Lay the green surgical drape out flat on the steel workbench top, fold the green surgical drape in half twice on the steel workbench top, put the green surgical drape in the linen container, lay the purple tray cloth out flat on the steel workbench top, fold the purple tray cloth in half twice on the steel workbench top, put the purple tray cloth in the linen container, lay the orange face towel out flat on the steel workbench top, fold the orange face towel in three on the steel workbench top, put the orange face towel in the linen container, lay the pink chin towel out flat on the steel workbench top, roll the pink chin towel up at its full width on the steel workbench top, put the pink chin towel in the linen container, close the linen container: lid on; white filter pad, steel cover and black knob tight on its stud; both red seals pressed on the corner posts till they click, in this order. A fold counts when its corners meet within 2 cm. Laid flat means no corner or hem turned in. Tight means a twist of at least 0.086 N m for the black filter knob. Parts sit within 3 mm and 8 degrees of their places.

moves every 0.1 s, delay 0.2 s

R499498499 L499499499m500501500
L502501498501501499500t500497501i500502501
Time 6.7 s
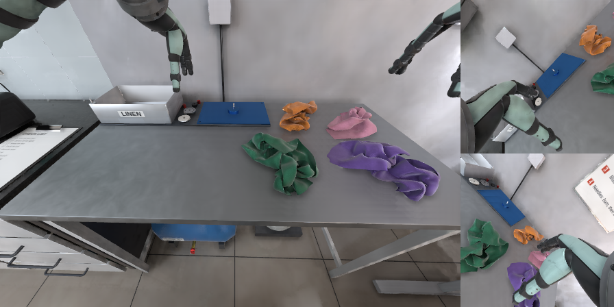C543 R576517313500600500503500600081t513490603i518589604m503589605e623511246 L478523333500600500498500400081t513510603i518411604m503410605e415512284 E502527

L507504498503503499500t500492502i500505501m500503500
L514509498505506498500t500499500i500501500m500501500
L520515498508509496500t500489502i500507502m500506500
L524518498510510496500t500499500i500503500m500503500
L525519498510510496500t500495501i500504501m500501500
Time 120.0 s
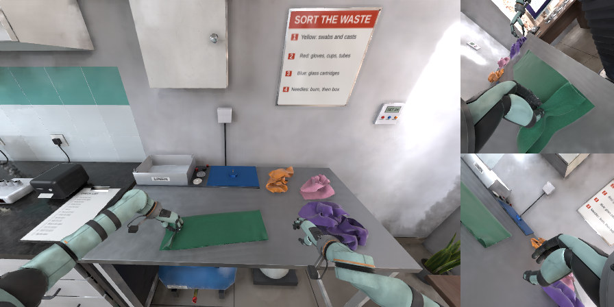C529 R565628336493590542485457589026t513520605i518559605m503559605e623601243 L444645349503600501401503485000t513462601i516451604m504452603e397595279 E502527

hold
hold
L499501499
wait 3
L500497499
L500492499
L500486499i502518492
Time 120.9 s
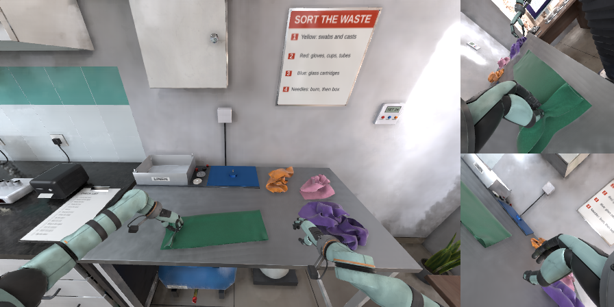C529 R565628336493590542485457589026t513520605i518559605m503559605e623601243 L444644349503600501401503485000t511462601i514451604m504453604e396595279 E502527

L500480498
L501478498500501499500m500508496
L501479499t504481490i495514493
L502483499500501499500i494512494m500509496
L501488499
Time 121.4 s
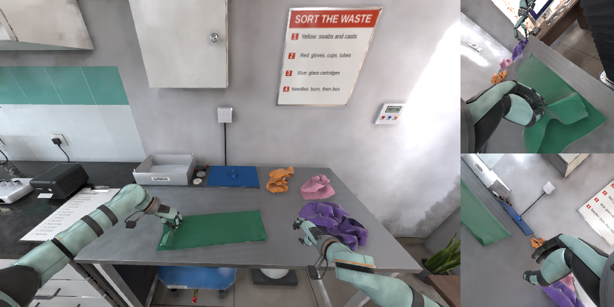C529 R565628335493590542485457589026t513520605i518559605m503559605e623601242 L444637348503600501401504485000t512461601i523456603m504452604e394591279 E502527

Li493511495
L500497499
Lt504481490i493512494
Li496514493
hold
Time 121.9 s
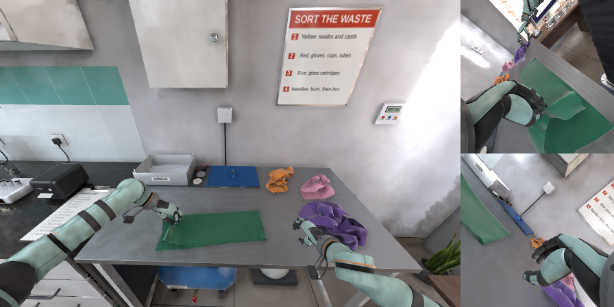C529 R565628335493590542485457589026t513520605i518559605m503559605e623601242 L445632348504600501401504486000t511460601i521456604m503452604e393589279 E502527

Li501515492
Lm501511495
hold
hold
hold
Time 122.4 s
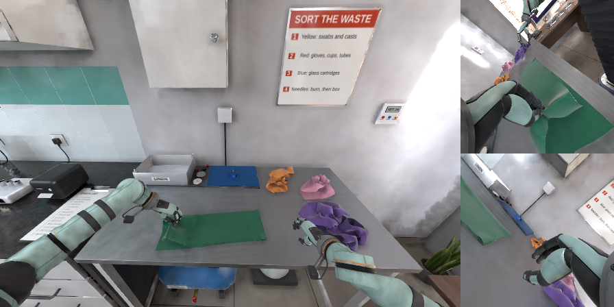C529 R565628335493590542485457589026t513520605i518559605m503559605e623601242 L445632348504600501401504486000t508460601i516455604m503451605e393589279 E502527

L499499499500500503500
L498500499499500506500
L497500500499500510500
L496501500499500514500
L497502500498500515500
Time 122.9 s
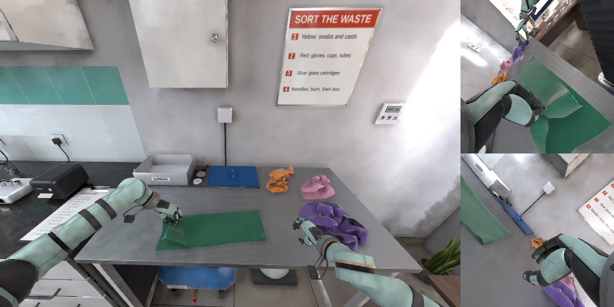C529 R565628335493590542485457589026t513520605i518559605m503559605e623601242 L445632348500600500401500486000t508460601i516455604m503451605e394588280 E502527

L498503499498499515500
L498504499498499516500
L499505499498500516500
L500505500498500514500
L500506500499500511500
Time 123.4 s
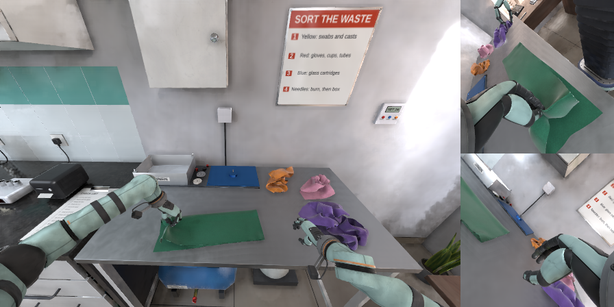C529 R565628335493590542485457589026t513520605i518559605m503559605e623601242 L442635348472596496405472486000t508460601i516455604m503451605e396583286 E502527

L500508499
L499510498500500500500
L499510498501500497500
L499508499501500496500
L499505499501500492500
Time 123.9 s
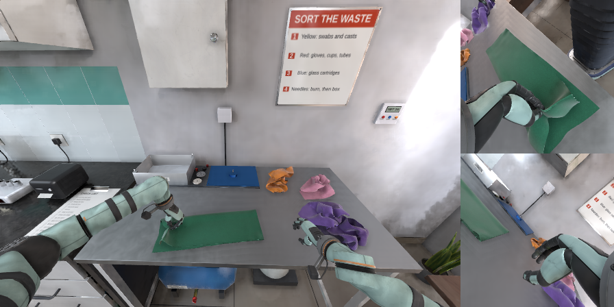C529 R565628335493590542485457589026t513520605i518559605m503559605e623601242 L441639348458591494410458487000t508460600i516455604m503451605e400583289 E502527

L499503499502500488500
L499502498503500486500
L498501498502500484500
L498500499502500484500
L498500499503500486500
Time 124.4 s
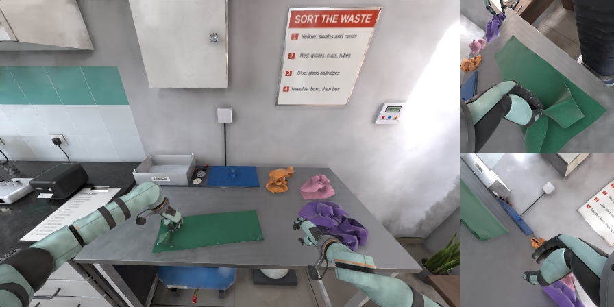C529 R565628335493590542485457589026t513520605i518559605m503559605e623601242 L442643348475597496404474486000t508460601i516455604m503451605e397588284 E502527

L499499499502500489500
L500499499501500492500
L500499499501500496500
hold
hold
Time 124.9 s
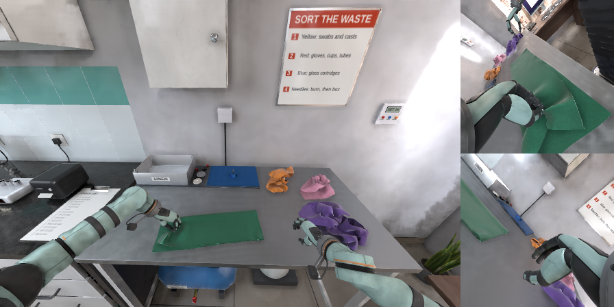C529 R565628335493590542485457589026t513520605i518559605m503559605e624601242 L442644348499600500401499485000t508460601i516455604m503451605e395593279 E502527

L498499497
L497499495
L496498495
L496498496
L498499497
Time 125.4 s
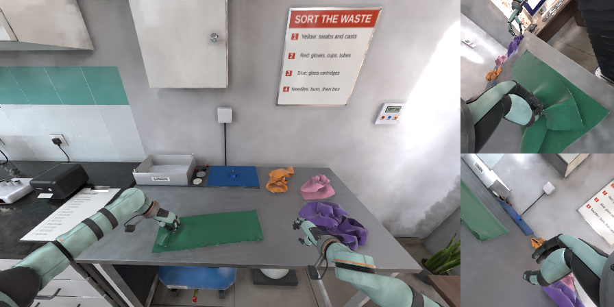C529 R565628335493590542485457589026t513520605i518559605m503559605e623601242 L441644347499600500401499485000t508460601i516455604m503451605e394592278 E502527

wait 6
L500499499
hold
L499499499t507484492i500514493m501510495
L498499499t506494498i501507497m501506497
L497499498t504508502i500497500m500499499
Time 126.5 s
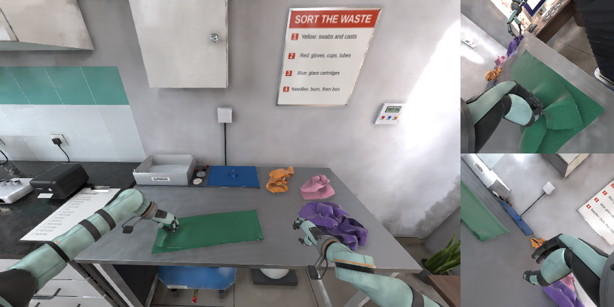C529 R565628336493590542485457589026t513520605i518559605m503559605e623601242 L440644347499600500401499485000t508460601i516455604m503451605e394592277 E502527

L497499498t503512504i498492502m500498500
L497499499t504516504i498490502m500496500
L497499499t503514502i499491501m500495500
L497499499t501508501m500495500
L497500498t500508500i500493500m500495500
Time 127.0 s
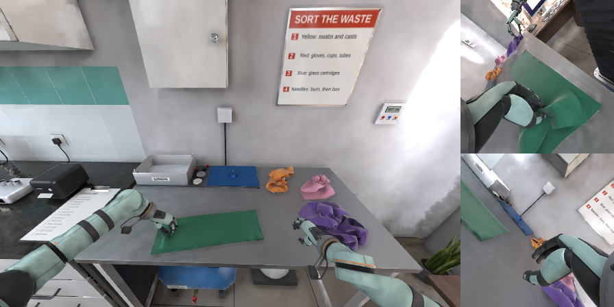C529 R565628336493590542485457589026t513520605i518559605m503559605e623601242 L439644346499600500401499485008t512470604i518450605m504449605e393592277 E502527

L497499498i500495500
L497499499t500509500i500492500m500495500
L497499499t500508500m500496500
L497499499t500510500i500493500m500494500
L497499499t500509500i500494500m500495500
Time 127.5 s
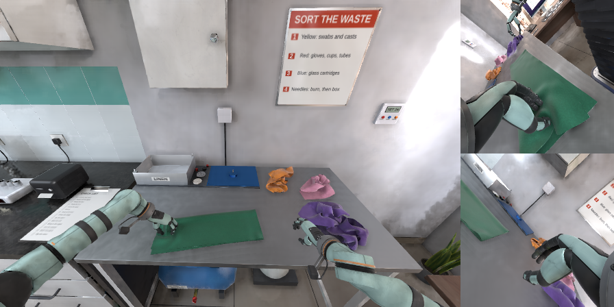C529 R565628336493590542485457589026t513520605i518559605m503559605e623601242 L437644346499600500401499485026t513480604i518441605m504442605e393592276 E502527

L497499498t500510500i500493500m500494500
L497499498t500508500i500495500
Li500498500
Li500501500
Lt500499500i500501500
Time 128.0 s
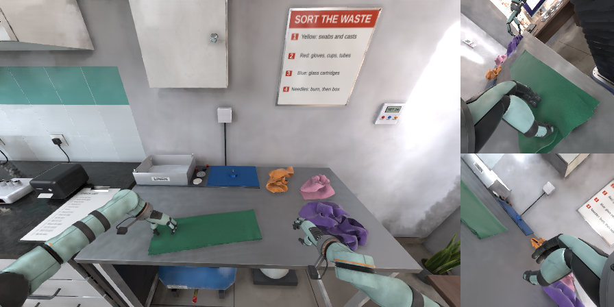C529 R565628336493590542485457589026t513520605i518559605m503559605e623601242 L435644346499600500401499485046t513492604i518431605m504434605e392592276 E502527

Lt500491500i500504500m500502500
Lt501484499i500508499m500504499
Lt501480498i500511499m500506499
Lt501485498m500506499
Lt499505501i500498501m500499501
Lt499515502i500492501m500494501
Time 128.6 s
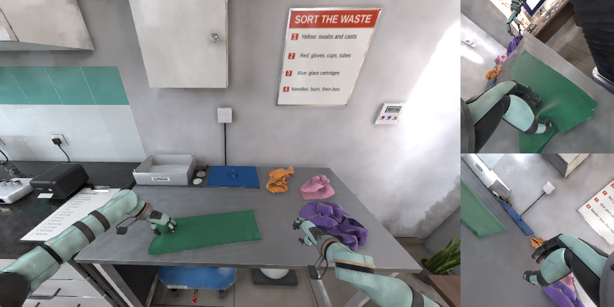C529 R565628336493590542485457589026t513520605i518559605m503559605e623601242 L435644346499600500401499485030t513480604i518439605m504438604e392592276 E502527

hold
Lt500512500i500493500
Lt500508500i500498500
hold
Lt500503500
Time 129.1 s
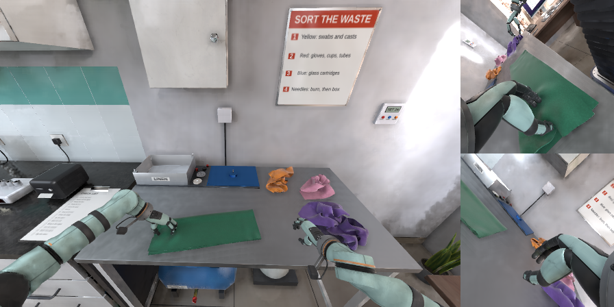C529 R565628336493590542485457589026t513520605i518559605m503559605e623601242 L435644346499600500401499485043t513489605i518433605m504434605e392592276 E502527

hold
Lt500500499
L500499500499500501500
L501498500499500504500t500499500
L502497501499500508500t500498500
L502497501498500512500t500497501
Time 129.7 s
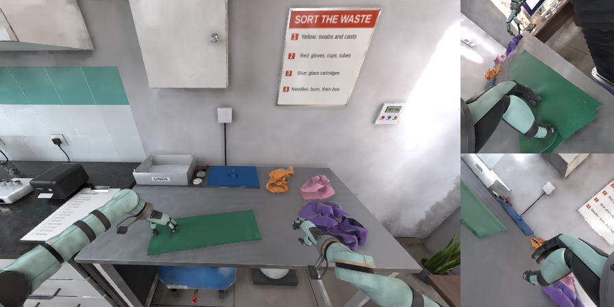C529 R565628336493590542485457589026t513520605i518559605m503559605e623601242 L436644346498600499401498485045t513491604i518433605m504434605e392592276 E502527

L502497500498500513500
L502499499498499512500
L502500498499498508500t500499500
L501501496500497504500
L500501493500497501500
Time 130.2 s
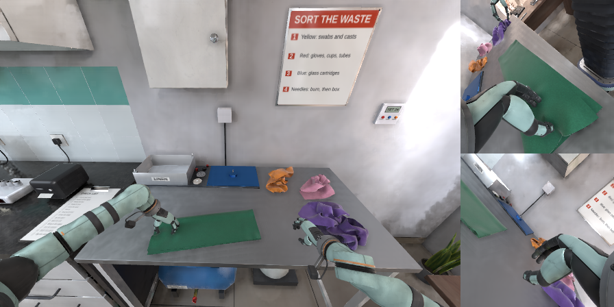C529 R565628336493590542485457589026t513520605i518559605m503559605e623601242 L436643347477597496404477485042t513489605i518434605m504434605e394588281 E502527

L500500491499497500500
L501500489499496500500m500499501
L502500488500496500500i501498501
L502500486500497500500m500498501
L501500485500497500500i500497500m500498500
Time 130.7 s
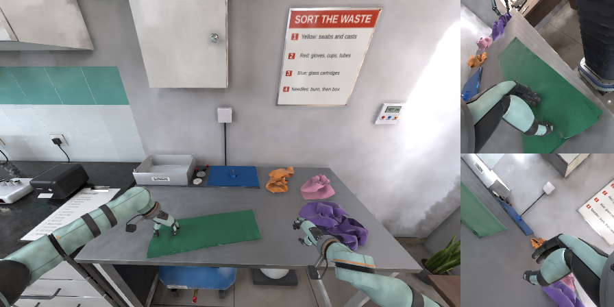C529 R565628336493590542485457589026t513520605i518559605m503559605e623601242 L437643343476597494406475478041t513488605i517435605m503434605e392587279 E502527

L502500486500496500500
L502500486499496500500
L502499487499497500500
L502500488500497500500
L503500489500496500500
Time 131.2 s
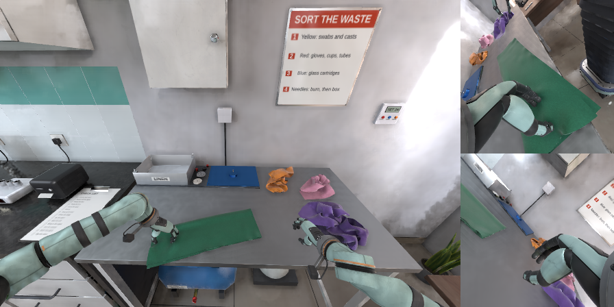C529 R565628336493590542485457589026t513520605i518559605m503559605e623601242 L438642336476597493407475472043t513488605i517433605m503433605e388587274 E502527

L503499489499496500500i501500500
L503499489499497500500
L503500489500497500500m500501500
L503500490500497500500
L504499490500496500500
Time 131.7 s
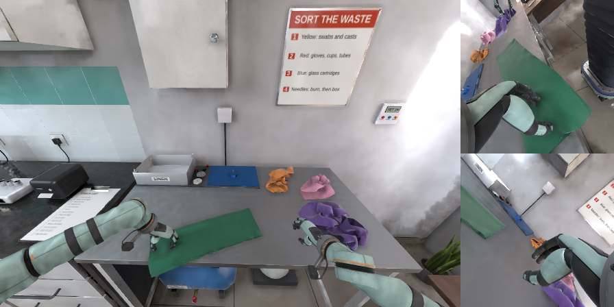C529 R565628336493590542485457589026t513520605i518559605m503559605e623601242 L440642330477597491409475466043t513488605i518433605m503433605e385586271 E502527

L504499490500496500500
L504499490500497500500
L504499490500497500500
L504500490499496500500
L505500490499496500500i500500501
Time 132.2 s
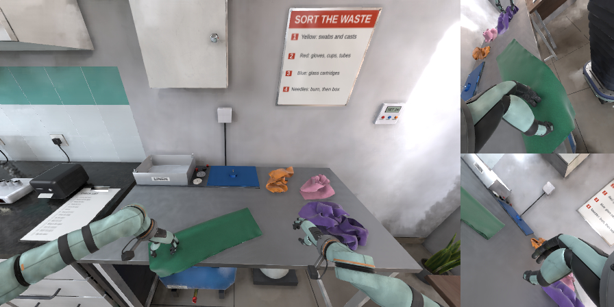C529 R565628336493590542485457589026t513520605i518559605m503559605e623601242 L442642325477597490412475460042t513488605i518433605m503433605e383586268 E502527

L505499491500497500500
L504499492500498500500
L503500494500498500500i500499500
L502500496
hold
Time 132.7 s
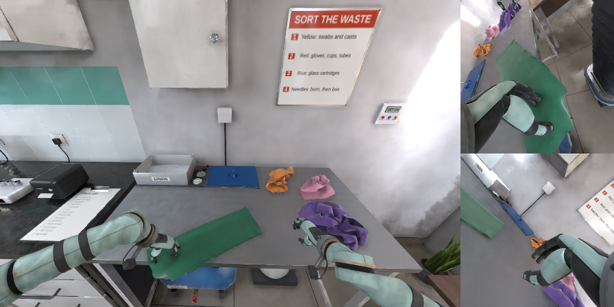C529 R565628336493590542485457589026t513520605i518559605m503559605e623601243 L445642321478597488415475455041t513488605i518434606m503434605e382586266 E502527

Li500498500
hold
hold
Li500497500
hold
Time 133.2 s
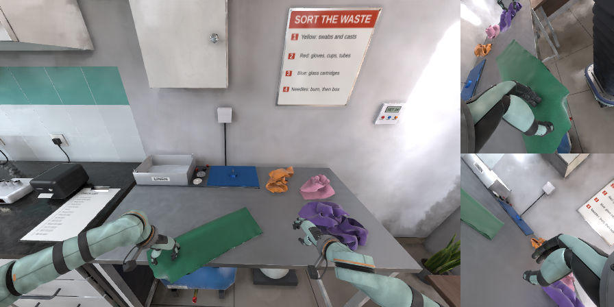C529 R565628336493590542485457589026t513520605i518559605m503559605e623601243 L445643320478597488415475454041t513488605i518434606m503434605e382586266 E502527

hold
Lm500499500
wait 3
L499490499i500497500
L497481497500500499500
L494481496502499496500i500500499
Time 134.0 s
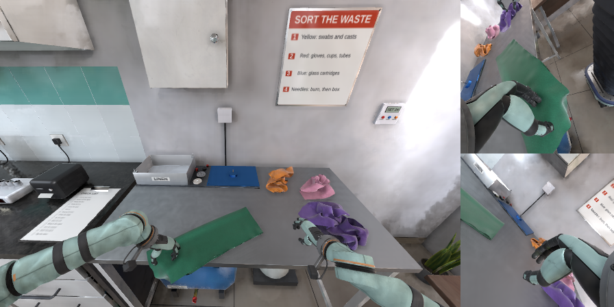C529 R565628336493590542485457589026t513520605i518559605m503559605e623601243 L445642320478597488415475454042t513488605i518433605m503433605e382586266 E502527

L492487494504498493500i500502500
L489493491506498490500m500501500
L486497490507498488500
L485499489508497487500
L485499489508497487500
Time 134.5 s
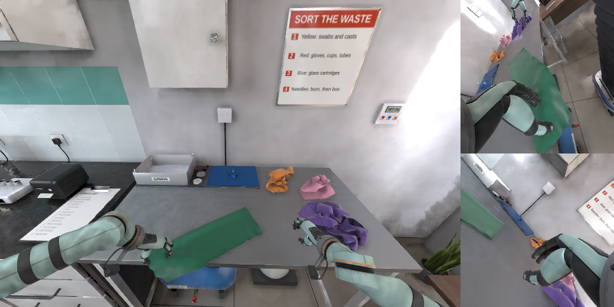C529 R565628336493590542485457589026t513520605i518559605m503559605e623601242 L441635317491599494414489450042t513488605i518433605m503433605e376581258 E502527

L485499490508497487500
L486499491508497487500
L487500491508497487500
L488501491508497487500t500499500i500501500
L490501492508497488500
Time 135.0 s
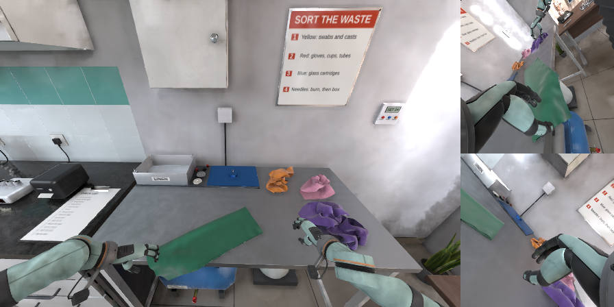C529 R565628336493590542485457589026t513520605i518559605m503559605e624601243 L434635313515598510418518446042t513488605i518433605m503434605e371578239 E502527

L492502493509497488500
L493503493509497488500t500495500i500503500m500502500
L493504493509497488500t500499500i500501500m500501500
L494505494509497488500t500496500i500503500m500502500
L495506495509497488500t499500500i500501500m500500501
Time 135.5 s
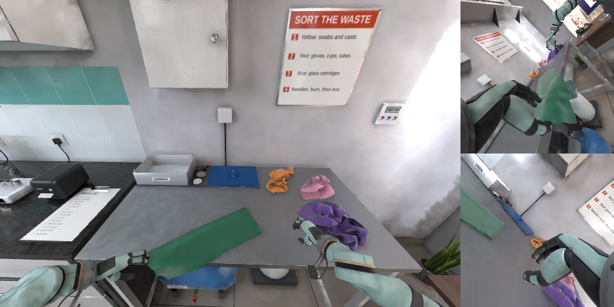C529 R565628336493590542485457589026t513520605i518559605m503559605e624601243 L429637309536589527428545447038t513486605i518435605m503435605e375589221 E502527

L495508495509497488500m500501500
L496508496509497489500t500501500m500501500
L498505497507497491500
L499503497504498494500
L500501498502499497500
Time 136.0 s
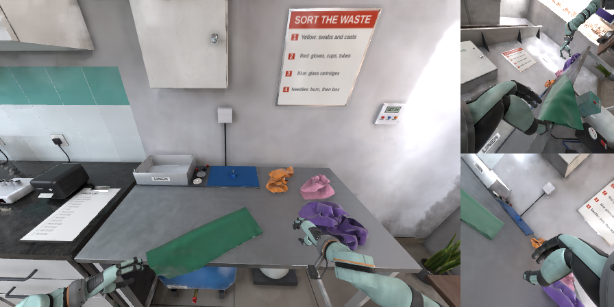C529 R565628336493590542485457589026t513520605i518559605m503559605e624601243 L427641307553572544445569454036t513485605i518437605m503436605e392609209 E502527

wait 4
L500499500
hold
hold
L501499500i500499500
L501500502500501500500
L500501504500502500500
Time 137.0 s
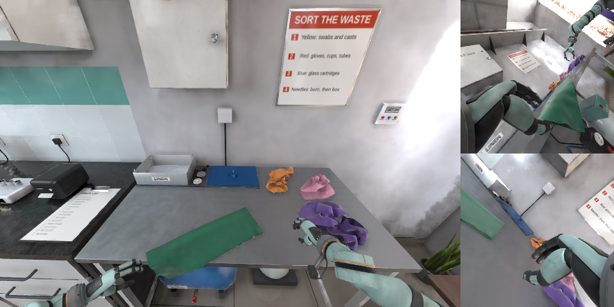C529 R565628336493590542485457589026t513520605i518559605m503559605e623601243 L427641307555570546447572454036t513485605i518437605m503436605e393610209 E502527

L500501505500503500500
L500501505500503500500
L500501504500502500500t500502500i500498500m500498500
L501502504500502501500
L501501504500503501500i500499500
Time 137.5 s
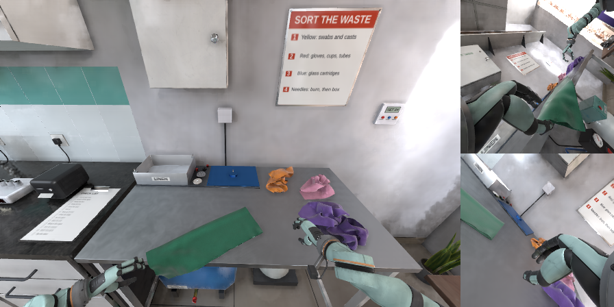C529 R565628336493590542485457589026t513520605i518559605m503559605e623601243 L427643309557570544446572457037t513485605i518436605m503436605e393611213 E502527

L500501504500503500500
L501501505500503500500
L501501505500503500500
L501501504500503500500
L501502504500502500500
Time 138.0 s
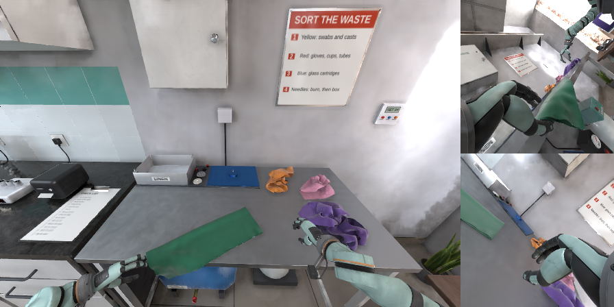C529 R565628336493590542485457589026t513520605i518559605m503559605e623601243 L427644312559570541443571459040t513487605i518434605m503434605e392612218 E502527

L501501504500502500500e503505508
L500501504500503500500e504505508
L501501504500503500500e502504509
L501501505500502501500t500502500i500498500m500498500e502502509
L502501505500503501500
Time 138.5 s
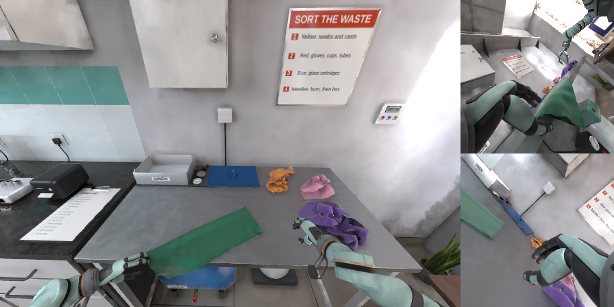C529 R565628336493590542485457589026t513520605i518559605m503559605e624601243 L428646315561570537441572463040t513487605i518434605m503434605e393614223 E502527

L502501504500505500500
L502501503500505500500
L502501504500504500500
L502501504500504500500
L502501504500505500500e502503513
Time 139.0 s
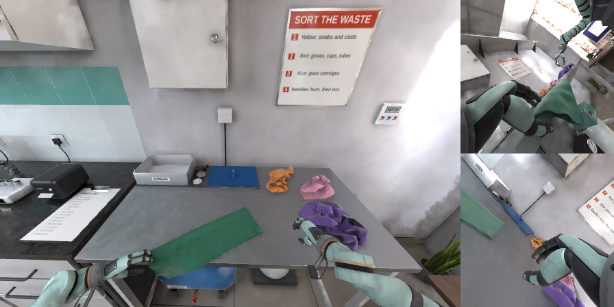C529 R565628336493590542485457589026t513520605i518559605m503559605e623601243 L429647317563570533438572467043t512489605i518433605m503432605e393614229 E502527

L503500503500504500500e503503510
L505499501500502500500
L505498500500502501500
L505498499
L506498499
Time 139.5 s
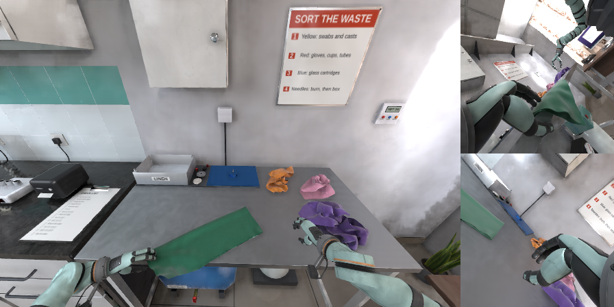C529 R565628336493590542485457589026t513520605i518559605m503559605e624601243 L430648319566570528437572471044t512489605i518433605m503432605e394615234 E502527

L506499499
L505499499
L506498499
L506498499
L506498499
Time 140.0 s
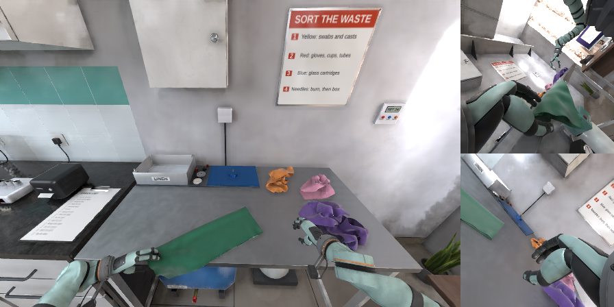C529 R565628336493590542485457589026t513520605i518559605m503559605e623601243 L433648320566570528435571472044t512489605i518433605m503432605e395616234 E502527

L506498499
L505499499
L505499499
L506498500
L506498500
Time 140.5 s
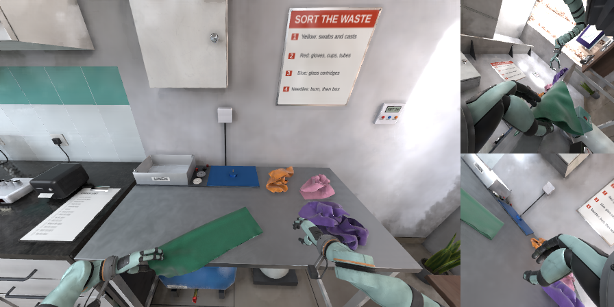C529 R565628336493590542485457589026t513520605i518559605m503559605e623601243 L437648320566570528436571472044t512489605i518433605m503432605e396616234 E502527

L505498499t500499500i500501500m500501500
L505498498
L504498497t500494500i500505500m500505500
L501497496t500495500i500505500m500505500
L499496494t500495500i500505500m500505500
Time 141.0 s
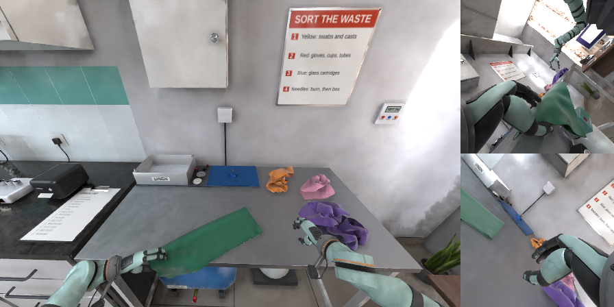C529 R565628336493590542485457589026t513520605i518559605m503559605e623601243 L439648320566570528435571472043t512488605i518433605m503433605e397617233 E502527

L499496494t500496499m500502499
L499496494t500500499i500501500m500501500
L498497494t500496500i500505500m500505500
L497497494i500505500
L497497495i500506500m500505500
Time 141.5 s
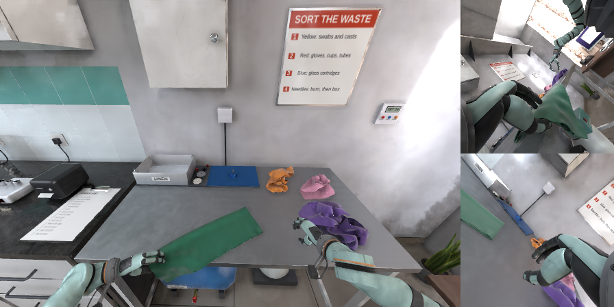C529 R565628336493590542485457589026t513520605i518559605m503559605e623601243 L439647317566570528435571472031t513482604i518439605m503438605e396617231 E502527

L498498495t500496500i500506500m500505500
L498498495t500496500i500504500m500505500
L498498496t500496500
Lt500496499i500504499
Lt501486496i500511497m500505498
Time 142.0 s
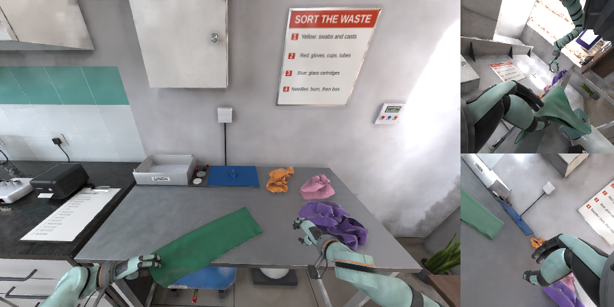C529 R565628336493590542485457589026t513520605i518559605m503559605e623601243 L438646315566570528436571472018t513477604i518447606m503446605e395616228 E502527

Lt502478492i499516494m500508497
Lt502484495i499511496m500506498
Lt501493498i500505498m500503499
Lt500496499i500503499m500501500
Lt500498499
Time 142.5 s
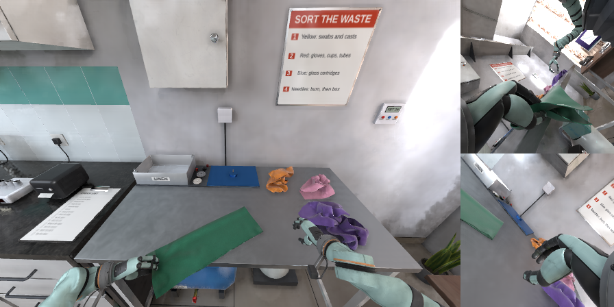C529 R565628336493590542485457589026t513520605i518559605m503559605e623601243 L438646314566570528436571472001t513467602i517455604m503452604e395616228 E502527

Lt500500501i500502500m500500501
Lt500501501i500501501
Lt500502501m500499501
Lm500501500
hold
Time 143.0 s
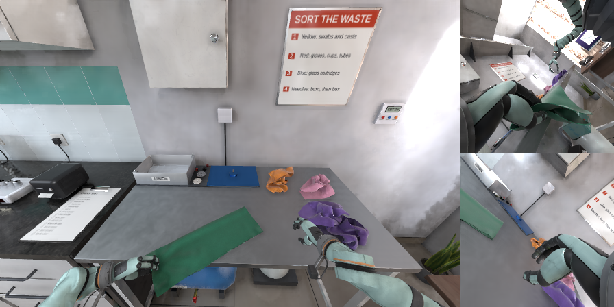C529 R565628336493590542485457589026t513520605i518559605m503559605e623601243 L438646315566570528436571472002t513468603i518454605m503452605e395616228 E502527

hold
Lt500501500
hold
Li500499500m500499500
L501499500t500501501i500498501m500498501
L501500500t500498501i500503501m500503501
hold
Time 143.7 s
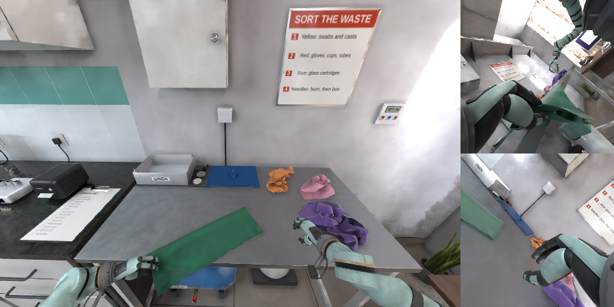C529 R565628336493590542485457589026t513520605i518559605m503559605e623601243 L438646315566570528436571472004t513470604i517455605m503453605e395616228 E502527

L501499499t500495500i500506499m500506500
Lt500494500i500506498m500506499
Lm500507499
Lt500495499i500504499m500503499
Lt501487496i499509497m501506497
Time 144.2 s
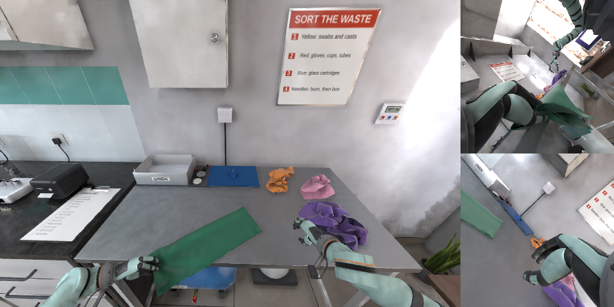C529 R565628336493590542485457589026t513520605i518559605m503559605e623601243 L438647315566570528436571472001t513470606i518457606m503456606e396616228 E502527

Lt502480492i498513494m501508495
Lt502477490i498515493m501509495
Lt502477491
hold
hold
